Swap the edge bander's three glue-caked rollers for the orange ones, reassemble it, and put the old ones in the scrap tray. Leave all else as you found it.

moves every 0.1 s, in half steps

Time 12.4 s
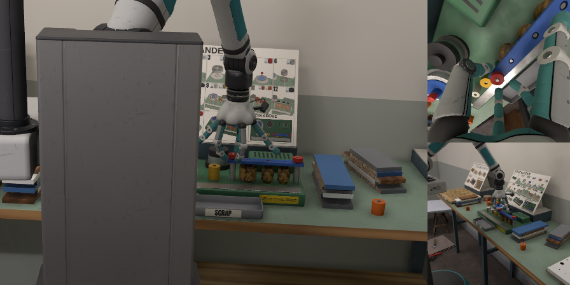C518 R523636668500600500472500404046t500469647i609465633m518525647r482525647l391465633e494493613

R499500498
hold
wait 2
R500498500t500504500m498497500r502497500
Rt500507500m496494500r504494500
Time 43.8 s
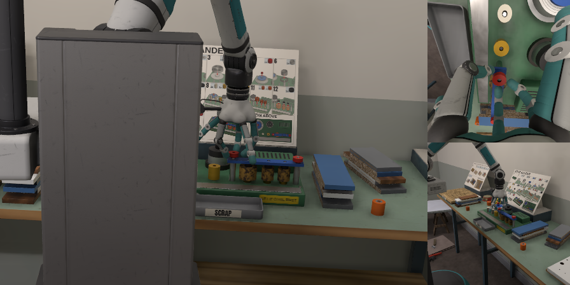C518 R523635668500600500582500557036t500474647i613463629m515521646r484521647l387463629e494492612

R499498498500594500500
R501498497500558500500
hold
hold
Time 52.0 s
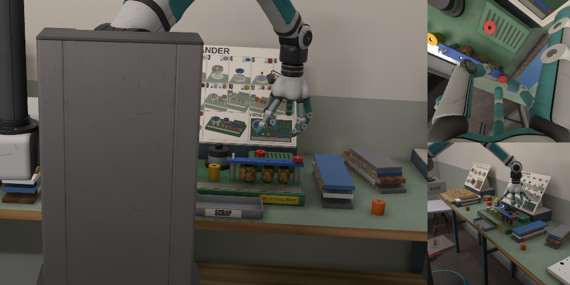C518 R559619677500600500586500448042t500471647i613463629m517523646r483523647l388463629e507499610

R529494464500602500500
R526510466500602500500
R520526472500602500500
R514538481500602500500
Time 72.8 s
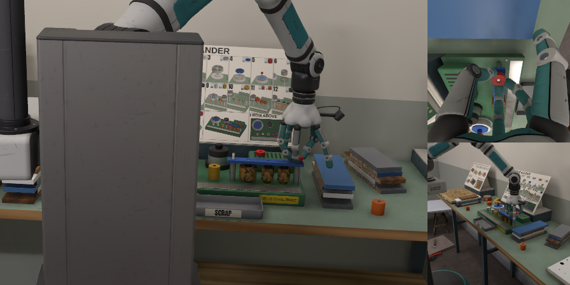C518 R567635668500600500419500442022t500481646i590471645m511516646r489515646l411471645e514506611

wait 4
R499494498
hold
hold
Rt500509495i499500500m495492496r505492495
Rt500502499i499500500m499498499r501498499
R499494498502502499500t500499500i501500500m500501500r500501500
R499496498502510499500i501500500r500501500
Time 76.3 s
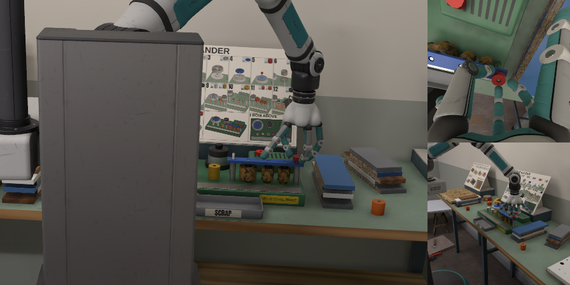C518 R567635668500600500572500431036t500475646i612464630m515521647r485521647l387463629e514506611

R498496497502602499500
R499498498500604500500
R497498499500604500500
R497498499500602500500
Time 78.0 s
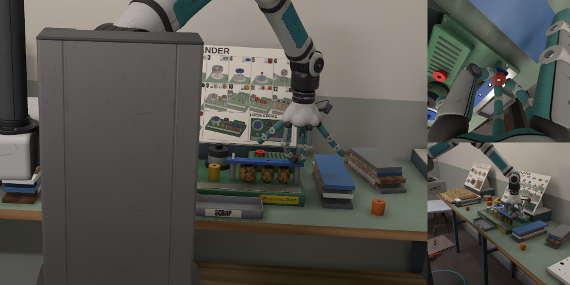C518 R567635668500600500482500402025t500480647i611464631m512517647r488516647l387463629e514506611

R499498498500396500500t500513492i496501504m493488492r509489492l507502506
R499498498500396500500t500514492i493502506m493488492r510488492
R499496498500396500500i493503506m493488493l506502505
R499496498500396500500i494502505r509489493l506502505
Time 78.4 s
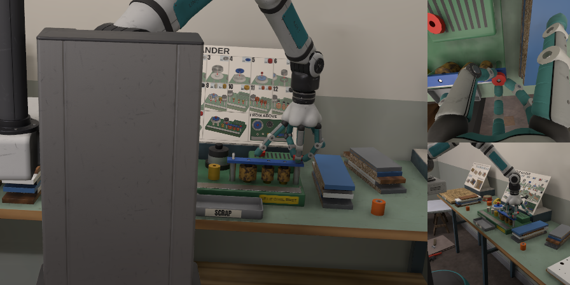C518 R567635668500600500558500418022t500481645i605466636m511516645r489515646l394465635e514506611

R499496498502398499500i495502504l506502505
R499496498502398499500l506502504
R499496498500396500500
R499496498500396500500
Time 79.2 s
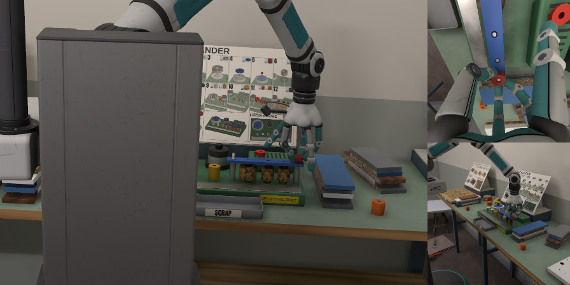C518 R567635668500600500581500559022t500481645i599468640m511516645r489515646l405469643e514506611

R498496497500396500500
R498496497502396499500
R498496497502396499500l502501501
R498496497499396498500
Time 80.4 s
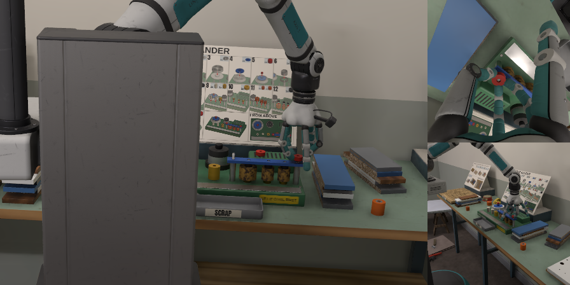C518 R567635668500600500401500512022t500481645i599468640m511516646r489515646l411471645e514506611

R499496498499396498500
R498496497501396497500
R499496498502424499500
R499496498500468500500m494488494
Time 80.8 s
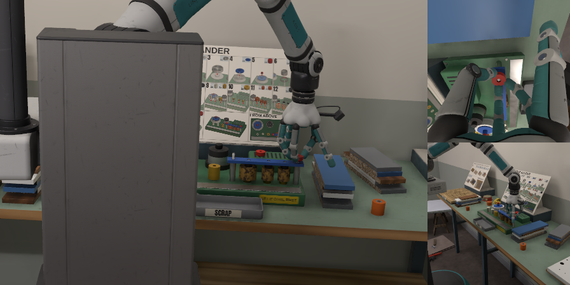C518 R567635668500600500417500444022t500481645i599468640m511516646r489515646l411471645e514506611

hold
R499496498500500500500
hold
Rt500512493r508489493
Rt500506497m497494497r504495497
Rt500499500m500500501r500500501
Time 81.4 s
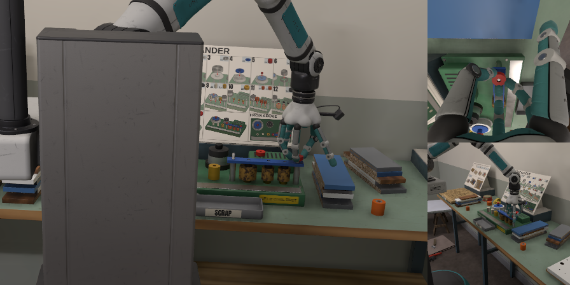C518 R566635668500600500419500442022t500481646i599468640m512516646r489515646l411471645e514506611

Rm500501500r500501500
R501496497500502500500m501501500r500501500
R499498498500528500500t500499500r500501499
R498498497500568500500m501501499r499501499
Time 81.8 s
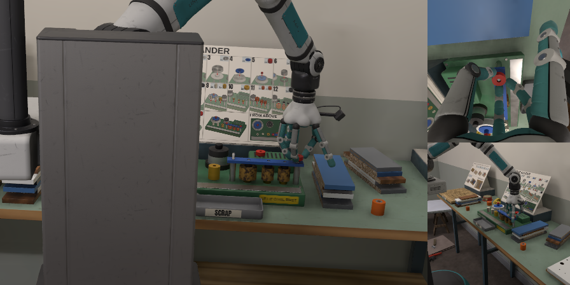C518 R567635668500600500410500456026t500479646i599468640m513517647r489518647l411471645e514506611

R498498497500594500500t500497500m502502499r498502499
R499498498502600499500r497502499
R499498498502600499500i502499499m502502500r498502500l497499499
R498496497500602500500t500498500i507498494m501502500l488496493
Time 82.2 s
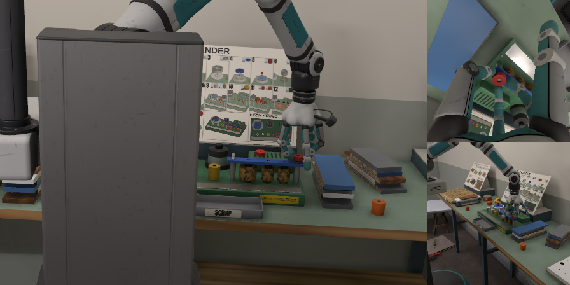C518 R567635668500600500405500531032t500476646i601467639m515519646r486520646l409471644e514506611

R496498498500602500500i506498495m501502501r499502501l484495491
R497498499500600500500t500498501l485495490
R499498498501600502500i511497491l488496491
R498498497501602502500l495498495
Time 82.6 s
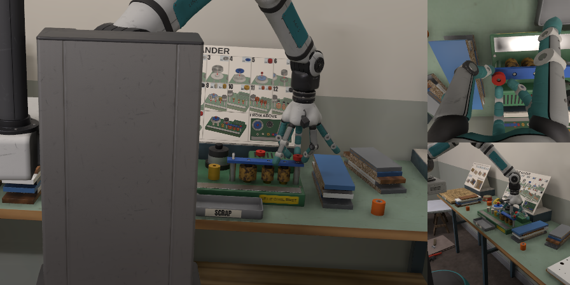C518 R567635668500600500454500589035t500474647i606466636m515521647r485521646l393466635e514506611

R498498497500602500500i509497493l497498497
R499496498500600500500l496498497
R499496498500600500500i502499498
R499498498500600500500
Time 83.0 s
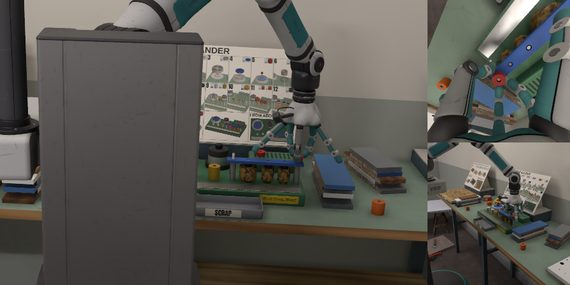C518 R567635668500600500530500596036t500474647i612463630m515521647r485521647l391464632e514506611

R499498498500600500500l496499496
R498498497500602500500
R498498497500602500500
R499498498502600499500
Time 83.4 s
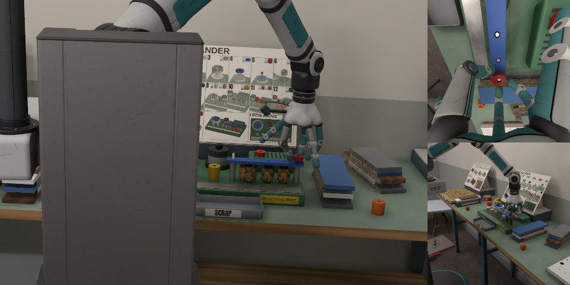C518 R567635668500600500588500547036t500474647i613463629m515521647r485521647l388464629e514506611

R499498498502600499500
R498496497500598500500
R498496497500566500500
R499498498500524500500
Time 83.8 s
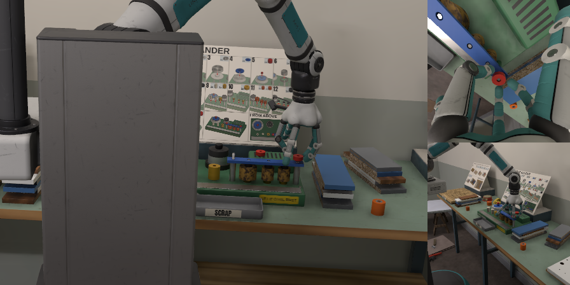C518 R567635668500600500600500492036t500474647i613463629m515521647r485521647l387463629e514506611

hold
hold
Rt500501500m499499500r500499500
Rt500505500m497496500r502496500
Rt500505500
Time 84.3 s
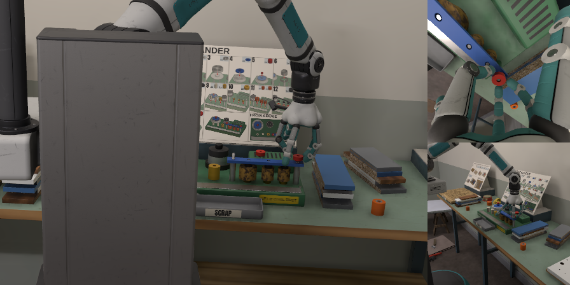C518 R567635668500600500600500491031t500477647i613463629m514519647r486519647l387463629e514506611

R496498498502492499500t500505500m497496500r503496500
R496498498502456499500t500505500m497496500r503496500
R499496498500418500500t500503499m498498499r502498499
R499498498500402500500t500508495i498501502m496493496r504494496l503501503
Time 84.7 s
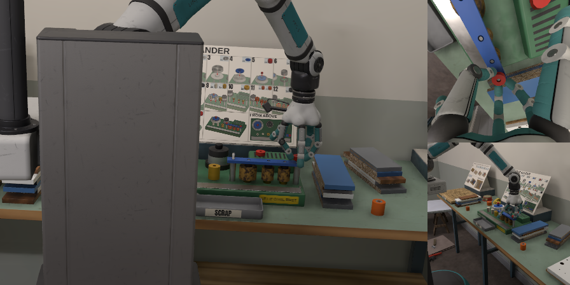C518 R567635668500600500594500533025t500480647i613463629m511517647r488516647l388463629e514506611

R499498498500400500500t500514492i495502505m493489493r508490493l505502505
R498496497500400500500t500516491i493502506m493488493r508489493l506502505
R498496497500398500500i493502506m493488493l506502505
R499496498500398500500i494502505l506502505
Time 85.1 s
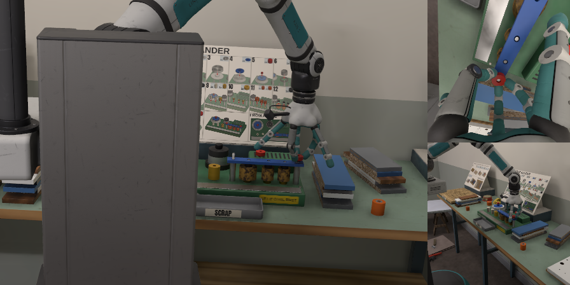C518 R567635668500600500544500590022t500482646i606465635m511516646r488516646l394466635e514506611

R499496498499400498500i494502505r508489493l506502505
R499496498499400498500i495502504l506502504
R499496498500398500500i496501503l506502504
R499496498500398500500l506502504
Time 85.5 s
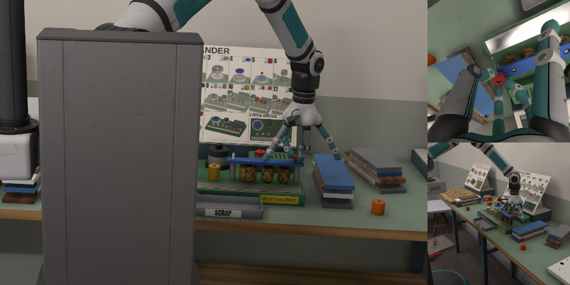C518 R567635668500600500469500595022t500482646i601467640m511516646r489516646l401468640e514506611

R499496498502400499500l507502504
R499494498502400499500
R499494498500398500500
R499494498500398500500l503501502
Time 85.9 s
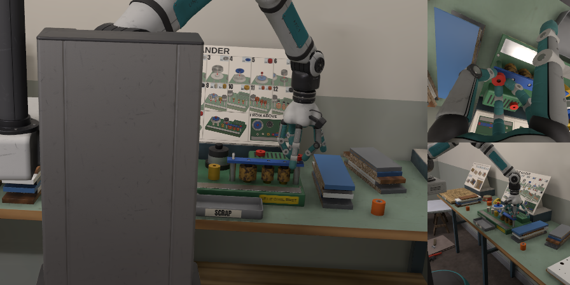C518 R567635668500600500411500545022t500482646i600467640m511516646r489516646l407470643e514506611

R498494497500400500500
R498496497499400498500
R496496498502398499500
R496496498500398500500m493488493l500500499
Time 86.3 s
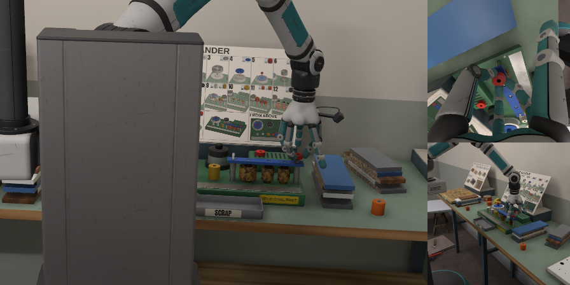C518 R567634668500600500405500470022t500482646i600467640m511516646r489516646l409470645e514505611

R498492497500412500500
R499480498500452500500
R499470498r507489494l502501501
R498478497
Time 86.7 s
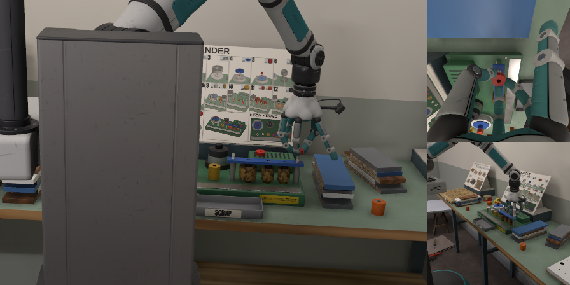C518 R567630668500600500419500442022t500481646i600467640m511516646r489516646l409471644e513503610

hold
R499500498500500500500
hold
R497496499500504500500
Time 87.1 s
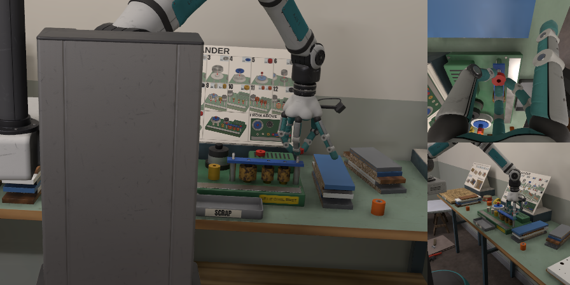C518 R567630668500600500418500442022t500481646i600467640m511516646r489516646l411471645e513503610

R496496505500518500500
R494496513502538499500
R491494523502562499500
R490492533500582500500
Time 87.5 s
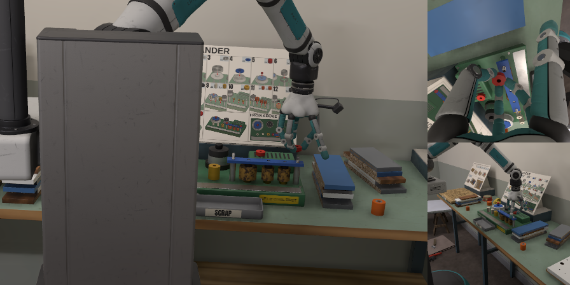C518 R565629673500600500403500476022t500481646i600467640m511516646r489516646l411471645e512504611

R490492535500592500500
R490492535500596500500
R488492537501598502500
R487492539501598502500
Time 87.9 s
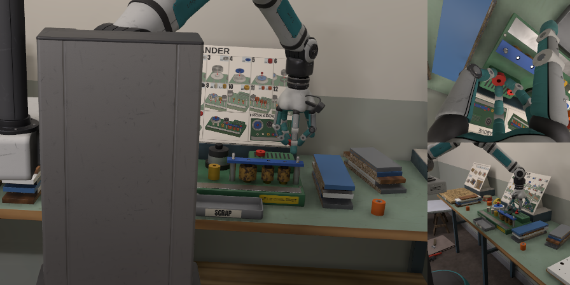C518 R563628682500600500412500548022t500481646i600467640m511516646r489516646l411471645e511507615

R489496538500598500500
R488502537500598500500
R490508535502598499500r506489494
R490514533502598499500
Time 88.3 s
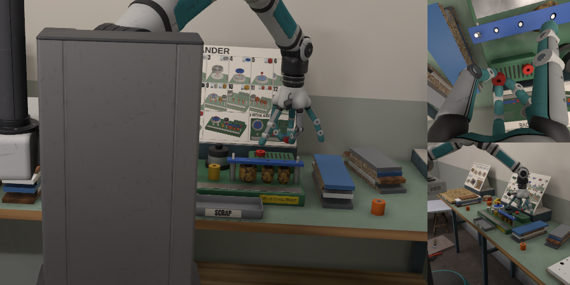C518 R561630690500600500469500595022t500481646i600467640m511516646r489516646l411471645e510512619

R490522525500598500500
R493532519501600502500
R497534509503594501500
R498530504502582499500
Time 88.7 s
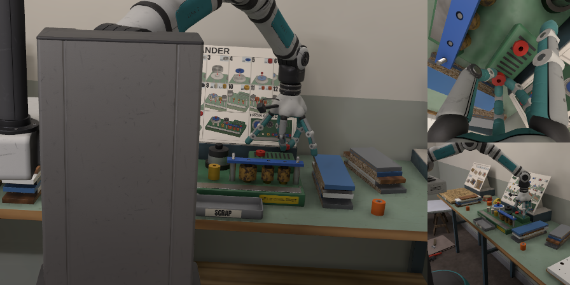C518 R560637694500600500540500592022t500481646i600467640m511516646r489516646l411471645e511519623

R498524501500554500500
R497520499
R498514497500504500500
R498508497
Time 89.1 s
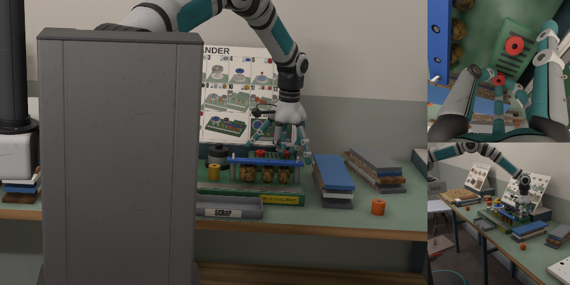C518 R560641694500600500555500584022t500481646i600467640m511516646r489516646l411471645e511523624

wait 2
R499498498t500513493m493489493r505490494
Rt500506497m497495497r502495497
Rt500499500m500500501r500501500
Rm501501500
R498496497r500501500
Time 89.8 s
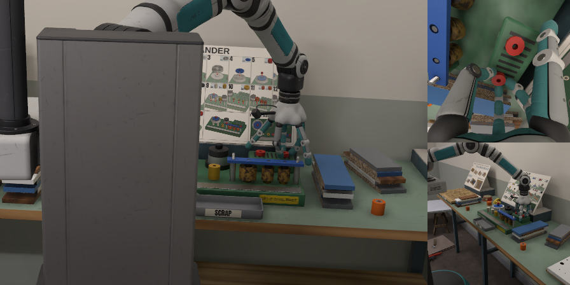C518 R560642694500600500555500584025t500480646i600467640m512517647r488517646l411471645e511523624

R498496497t500500499m501501499r499501500
R499492498t500499500m501501500r499501500
R499488498t500494500i502499498m503505500r496504500l496499498
R499480498t500490500i506498495m505507500r495507500l487496492
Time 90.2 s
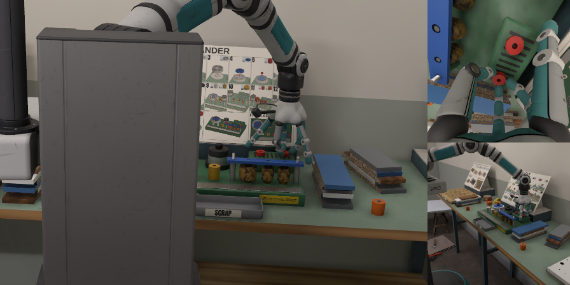C518 R560641694500600500555500584029t500478646i600467640m513518646r487518646l411471645e511522624

R497470495500498500500t500492500i505499496r495506500l487495492
R488460482500488500500i512496490l487495492
R478456467500478500500i511497491l489496492
R466454444500468500500i510497492l491497493
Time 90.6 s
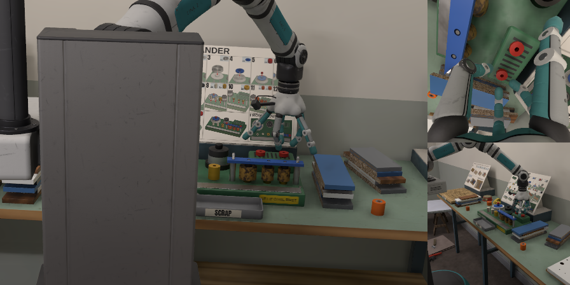C518 R558633691500600500547500588044t500470646i606466636m518524646r483524646l395466636e509514621

R453458425500460500500i507498494l492498494
R453470425500462500500i504499496
R459484434500468500500i503499497l497499497
R468504447498472501500
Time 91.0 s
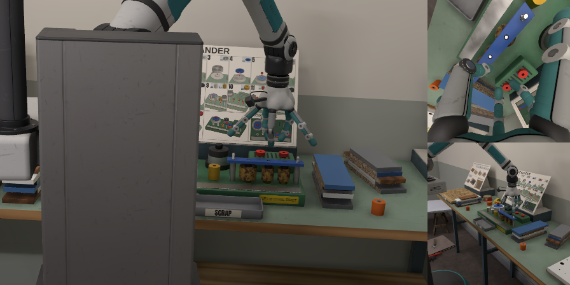C518 R549627675500600501521499598044t500470646i611464630m518524646r482524646l388464630e504498612

R475520459498476501500
R484538472500476500500
R492546484500478500500
R495542492500486500500
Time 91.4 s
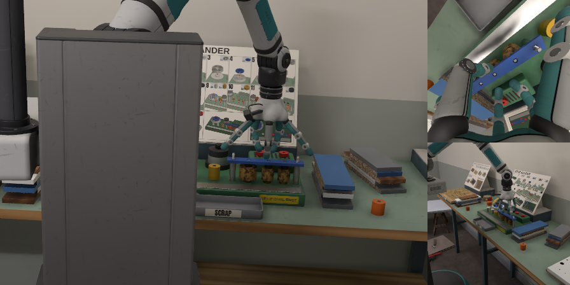C518 R545635669500600501502499600044t500470646i613464629m518524646r482524646l387463629e504498612

R498530497500496500500
R499518498
R499506498
R499500498
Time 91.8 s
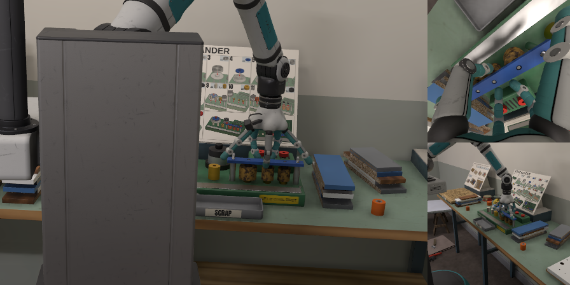C518 R545640669500600500500500600044t500470646i613464629m518524646r482524646l387463629e505501613

hold
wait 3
R498500497
hold
hold
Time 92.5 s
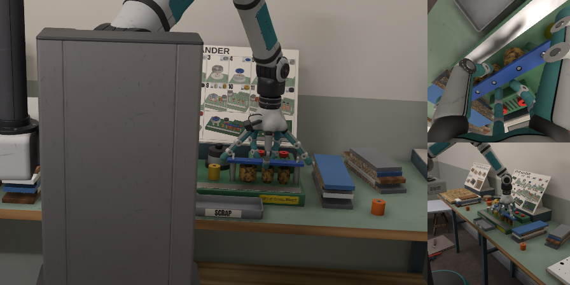C518 R545640669500600500500500600044t500470646i613464629m518524646r482524646l387463629e505501614

hold
R501498497t500503500m498498500r502498500
Rt500506500m496495500r504495500
Rt500509500m494492500r506492500
Rt500501500m500499500r500499500
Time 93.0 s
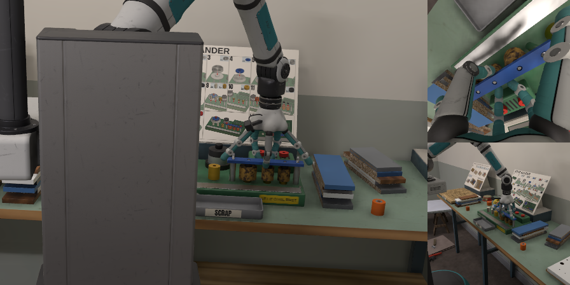C518 R545640669500600500500500600032t500477646i613464629m514520647r486519647l387463629e506501614

Rt500506498i497501503m497495498r503495498l502501502
Rt500511494i494502505m494492495r506492495l504501504
R499496498t500516493m492489494r508489494l506502505
R499492498t500513493i494502505l506502505
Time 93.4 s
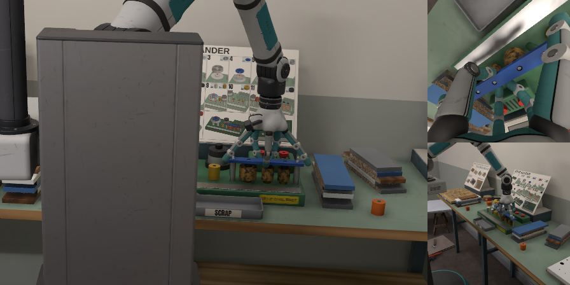C518 R545640669500600500500500600027t500479645i608465633m512518645r488518645l390464632e505501614

R499476498i494502505m494490495l506502505
R498460497i494502505l506502505
R498450497t500512494i494502504m495490495r505490495l506502504
R498454497i494502504l506502504
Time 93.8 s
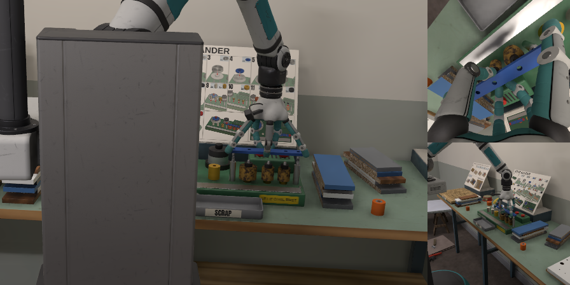C518 R545633669500600501500499600027t500479645i602467638m512518645r488518645l398467638e504496611

R499472498i494502504l506502504
Ri494502504l507502504
hold
Rl507502504
